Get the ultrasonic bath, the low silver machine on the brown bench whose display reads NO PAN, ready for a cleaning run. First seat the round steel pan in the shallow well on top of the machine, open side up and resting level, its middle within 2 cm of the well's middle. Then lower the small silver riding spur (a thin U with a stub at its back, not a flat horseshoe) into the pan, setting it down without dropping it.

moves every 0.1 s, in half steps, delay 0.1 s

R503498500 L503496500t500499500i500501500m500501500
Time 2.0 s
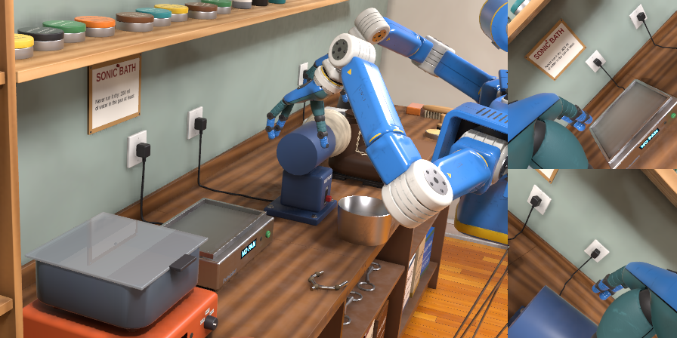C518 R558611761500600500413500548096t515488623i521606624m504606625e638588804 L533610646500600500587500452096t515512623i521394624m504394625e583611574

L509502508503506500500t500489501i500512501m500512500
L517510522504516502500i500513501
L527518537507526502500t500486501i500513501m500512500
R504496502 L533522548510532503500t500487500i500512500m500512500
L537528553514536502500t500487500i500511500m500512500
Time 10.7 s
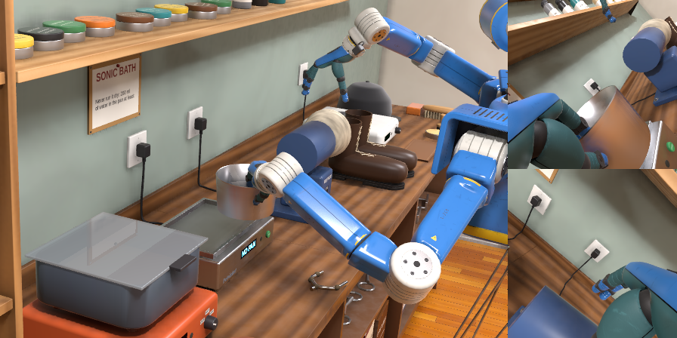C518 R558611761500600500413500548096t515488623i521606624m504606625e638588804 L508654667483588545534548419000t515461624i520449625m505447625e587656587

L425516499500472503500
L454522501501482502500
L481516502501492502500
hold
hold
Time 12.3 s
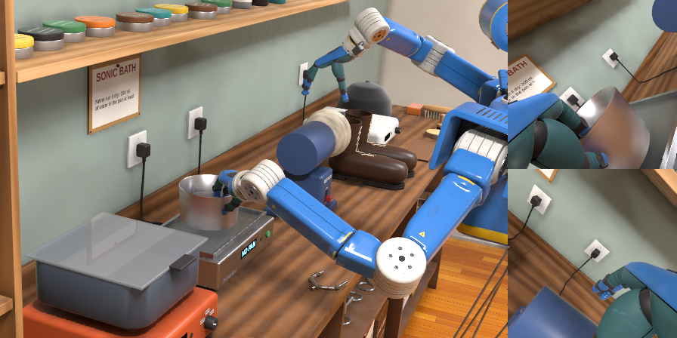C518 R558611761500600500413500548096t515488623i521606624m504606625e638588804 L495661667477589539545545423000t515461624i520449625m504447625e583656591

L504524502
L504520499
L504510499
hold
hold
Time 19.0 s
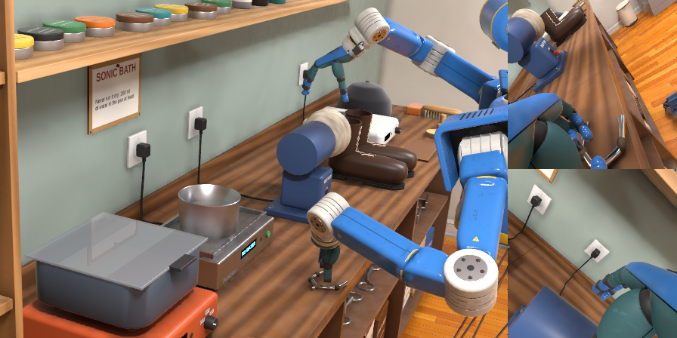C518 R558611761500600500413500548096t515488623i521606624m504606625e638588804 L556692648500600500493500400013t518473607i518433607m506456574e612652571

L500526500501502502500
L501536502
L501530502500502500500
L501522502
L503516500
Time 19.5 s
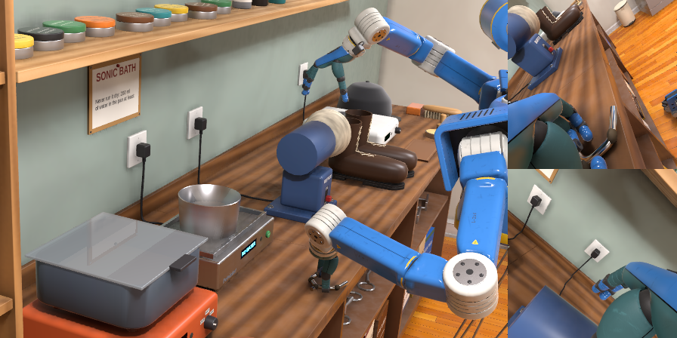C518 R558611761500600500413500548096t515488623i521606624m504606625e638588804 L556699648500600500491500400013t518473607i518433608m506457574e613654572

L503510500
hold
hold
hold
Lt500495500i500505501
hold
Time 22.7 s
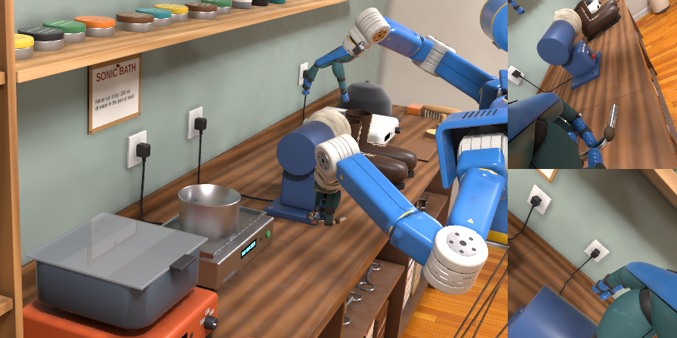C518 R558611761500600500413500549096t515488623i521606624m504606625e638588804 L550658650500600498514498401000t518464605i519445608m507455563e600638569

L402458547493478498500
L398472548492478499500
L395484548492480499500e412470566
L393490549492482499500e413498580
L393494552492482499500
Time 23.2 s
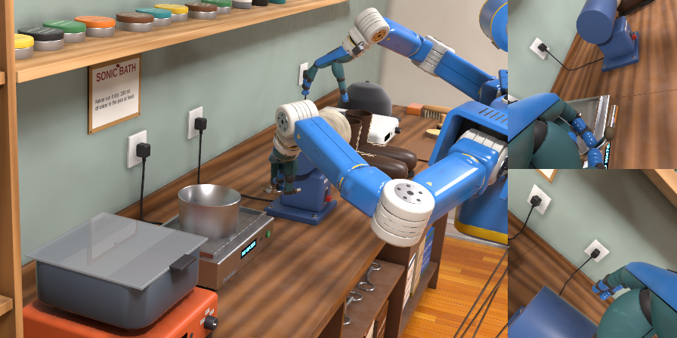C518 R558611761500600500413500548096t515488623i521606624m504606625e638588804 L523648662505599490534489407000t518464605i519445608m507455563e572622584

L393496552492482499500
L396498552492484499500
L400502551492484499500
L418514542492486499500
L448532528t501493497
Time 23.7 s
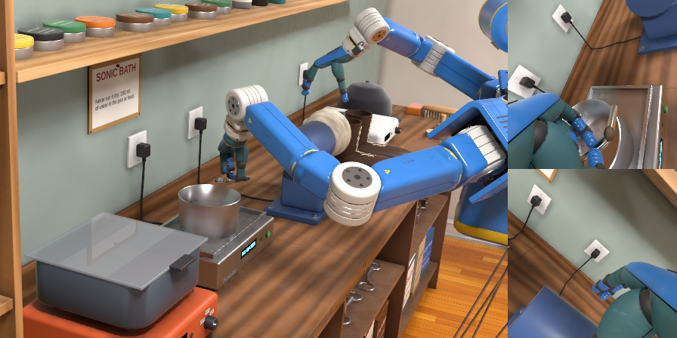C518 R558611761500600500413500548096t515488623i521606624m504606625e638588804 L498647673510598484546482413000t518464605i519445608m507455563e557623604

L478534515497498502500
L495520504
L503504500
hold
hold
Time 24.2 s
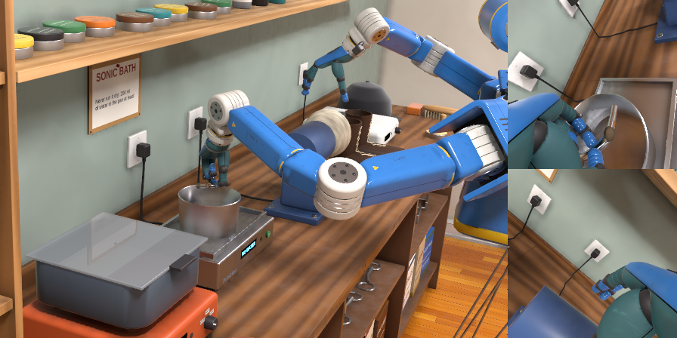C518 R558611761500600500413500548096t515488623i521606624m504606625e638588804 L490653676510598482550479416000t518464605i519445608m507455563e554624611

hold
hold
L501518502
L501540502
L501554504
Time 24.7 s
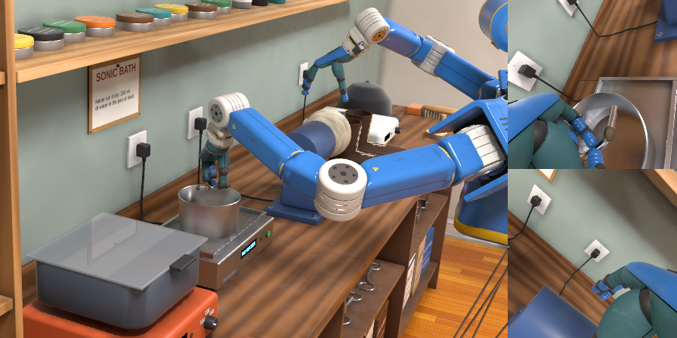C518 R558611761500600500413500548096t515488623i521606624m504606625e638588804 L490656676510598482549479416000t518464605i519445608m507455563e554625611

L499554506500498500500
L499554506
L501552507500500500500
L502548503
L502542503
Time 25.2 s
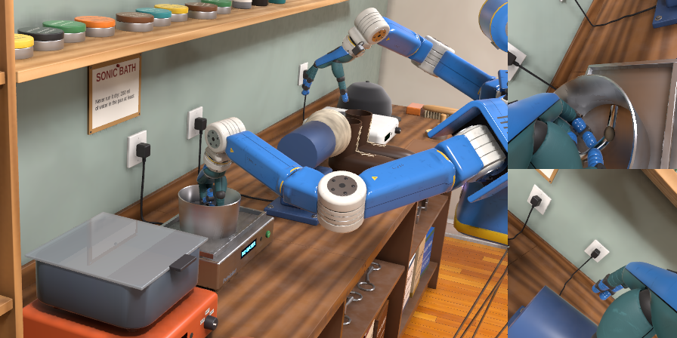C518 R558611761500600500413500548096t515488623i521606624m504606625e638588804 L489670678511598482550479416000t518464605i519445608m507455563e555632612

L503530500
L503520500
L503512500
L504512502
L504512502
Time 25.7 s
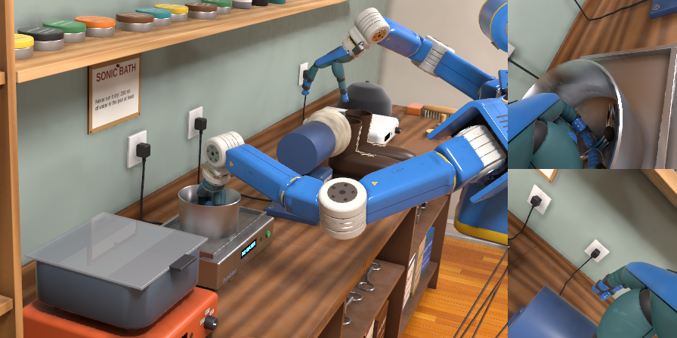C518 R558611761500600500413500548096t515488623i521606624m504606625e638588804 L489678678511598482550479416000t518465606i519446608m507455563e557635612

L503510500
L503504500
hold
hold
Lt500493497i501507495
Lt500498499i500503498
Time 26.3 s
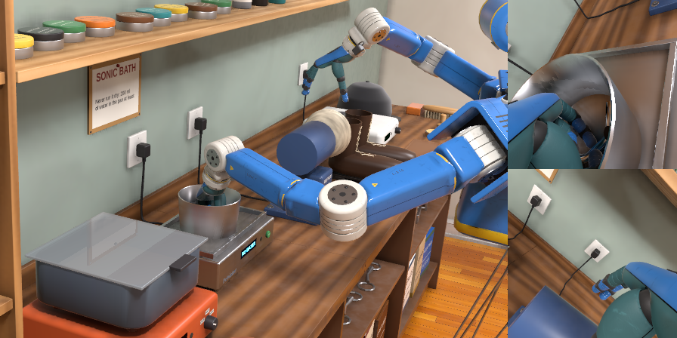C518 R558611761500600500413500548096t515488623i521606624m504606625e638588804 L490680678511598482550479416000t518465606i519446607m507455563e557636612

Lt500501500i500499500
Lt500504501i500497500
Lt500505501i500495500
Lt500504500i499495500m500500501
Lt500500499i499496500
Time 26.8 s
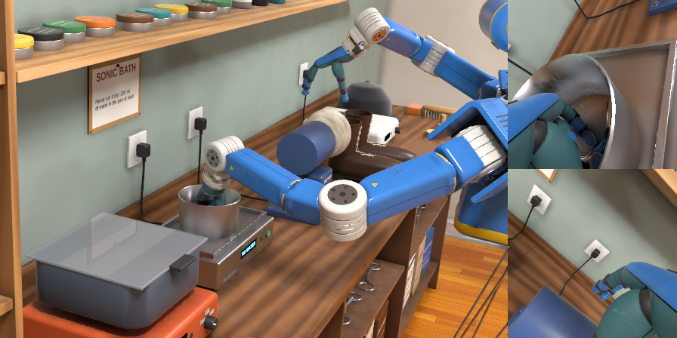C518 R558611761500600500413500548096t515488623i521606624m504606625e638588804 L490680678511598482550479416007t518470607i519442607m507455563e557636612

Li499497500
Li500498500
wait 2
L503496500
L503494500
L503482500
L501466502m500501502
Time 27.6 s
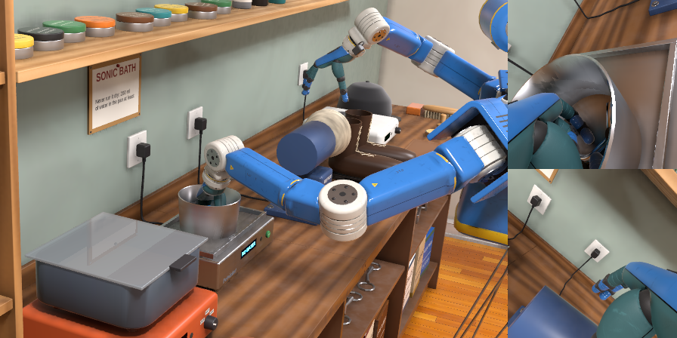C518 R558611761500600500413500548096t515488623i521606624m504606625e638588804 L490679678511598482550479416007t518469606i518439607m507455564e557636612

L499446506m500501505
L499430511m500500506
L499410511t500499500i500499501m500500506
L502396506m500500505
L510388500
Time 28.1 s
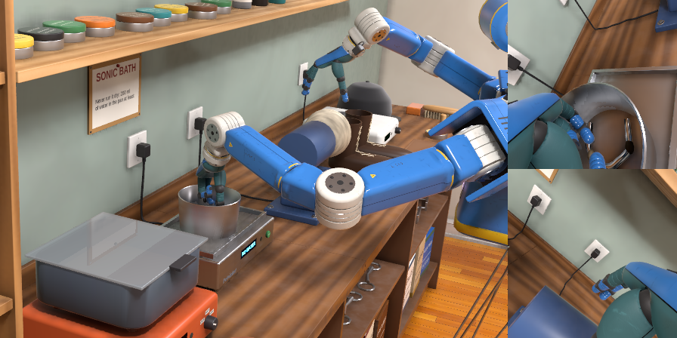C518 R558611761500600500413500548096t515488623i521606624m504606625e638588804 L489663679510598482550479416007t518469606i518438608m507456571e554631614

L523392494m500500502e490450497
L549410484e503460472
L575430476
L596456469
L605472468
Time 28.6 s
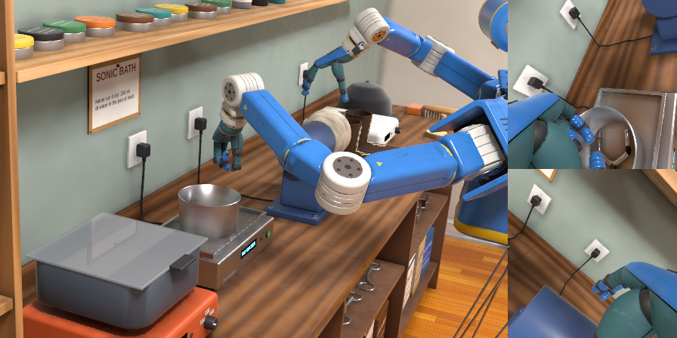C518 R558611761500600500413500548096t515488623i521606624m504606625e638588804 L499641676510598482550480416006t518468606i518438608m507456574e555620608

L605484468
L600486469
L585488475
L565490482
L537494491
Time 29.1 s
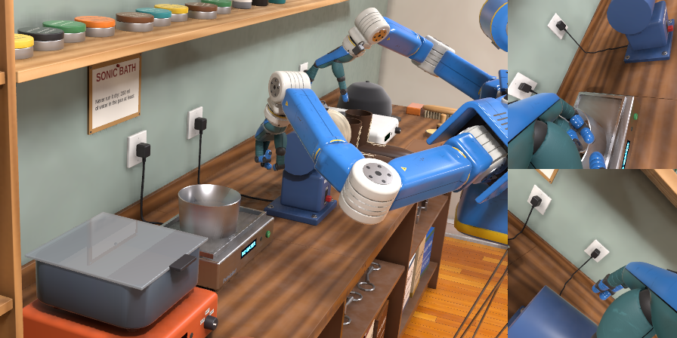C518 R558611761500600500413500548096t515488623i521606624m504606625e638588804 L523638668509598482550480416006t518468606i518438608m507456574e565617591

hold
hold
hold
hold
hold
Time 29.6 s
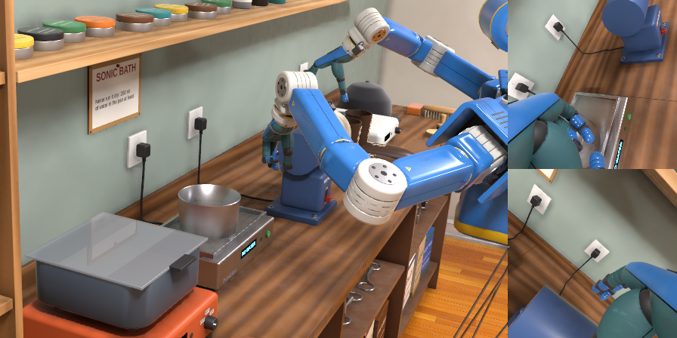C518 R558611761500600500413500548096t515488623i521606624m504606625e638588804 L525638668511598482550479416006t518468606i518438608m507456574e567617588

hold
L504496499
hold
hold
hold
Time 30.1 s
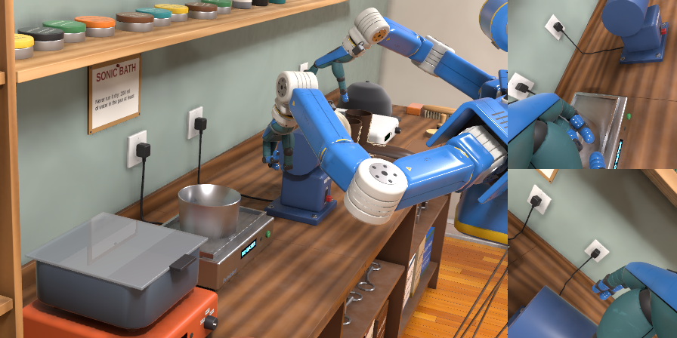C518 R558611761500600500413500548096t515488623i521606624m504606625e638588804 L526637667511598482550479416006t518468606i518438608m507456574e567616588

hold
hold
hold
hold
hold
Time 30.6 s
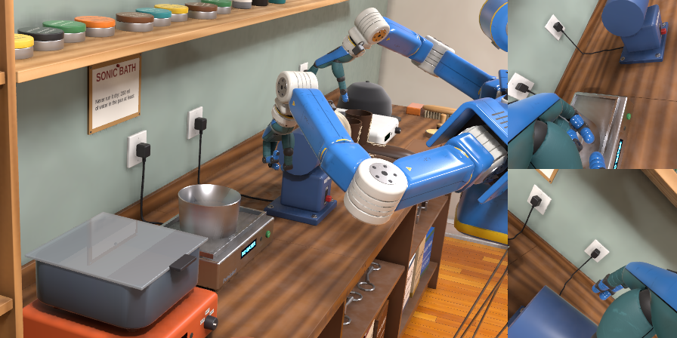C518 R558611761500600500413500548096t515488623i521606624m504606625e638588804 L526637667511598482550479416006t518468606i518438608m507456574e567616588

done
